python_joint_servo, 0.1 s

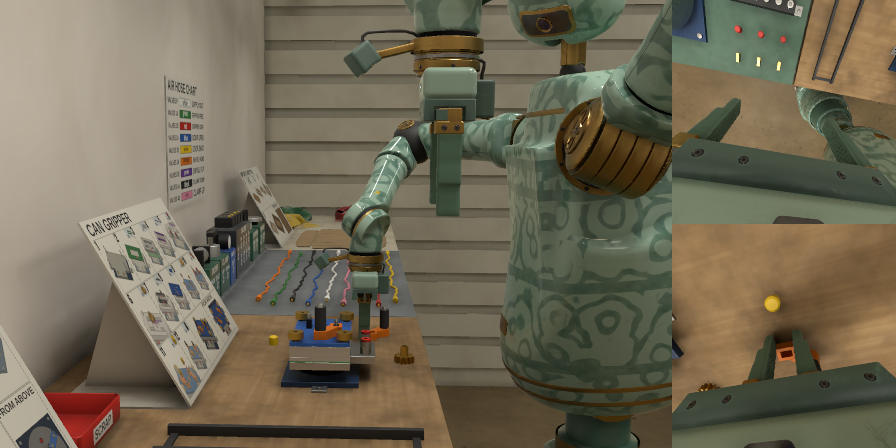R joints 101 49 -127 120 -125 70 -127, 378 -231 14, 1 1 -100, 4 -100 -1, 23. L joints 28 142 -20 127 160 -85 35, 275 413 325, 0 0 -100, 0 -100 0, 110. Torso joints 353. Base. Camera 324 1140 384, 8 -99 -12, -100 -8 0
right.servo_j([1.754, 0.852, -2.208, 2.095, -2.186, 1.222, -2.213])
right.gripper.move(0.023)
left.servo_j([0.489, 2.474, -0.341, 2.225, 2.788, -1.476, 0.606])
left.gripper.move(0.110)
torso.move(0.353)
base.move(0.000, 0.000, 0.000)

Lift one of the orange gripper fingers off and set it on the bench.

right.servo_j([1.749, 0.848, -2.208, 2.091, -2.190, 1.220, -2.207])
right.gripper.move(0.000)
left.servo_j([0.487, 2.474, -0.340, 2.224, 2.788, -1.476, 0.606])
